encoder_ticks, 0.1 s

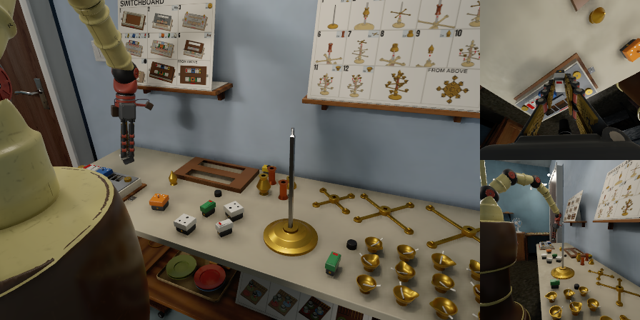R joints -18 43 30 68 13 46 -127, 632 239 132, -16 11 -98, -70 -71 3, 23. Torso joints 342. Base. Camera -246 -476 593, 85 28 -45, 28 -96 -5
1847,2539,2385,2822,2191,2576,606,23,342,0,0,2048

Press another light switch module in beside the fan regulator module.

1839,2553,2389,2803,2239,2629,338,13,342,0,0,2048
